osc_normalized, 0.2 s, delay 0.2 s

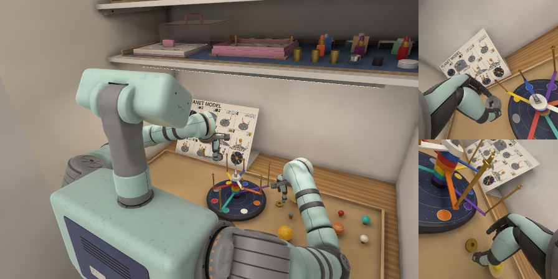R 564 -124 61, 0 0 -100, 82 58 0, 30, tips 13 10 104, 13 69 105, 5 36 63. L 495 116 208, 4 -9 -100, -91 -41 0, 17, tips 13 -19 104, 13 -59 105, 6 -38 53. Base. Camera -220 -345 737, 72 50 -48, 54 -84 -6

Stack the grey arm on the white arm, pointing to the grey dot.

[0.000, 0.000, 0.000, 0.000, 0.000, 0.000, 0.26, 0.000, 0.000, 0.000, 0.000, 0.000, 0.000, 0.000, 0.000, 0.000, 0.018, -0.161, -0.052, 0.001, 0.000, -0.069, 0.95, 0.000, 0.000, 0.000, 0.000, 0.000, 0.000, 0.000, 0.000, 0.000, 0.000, 0.000, 0.000]
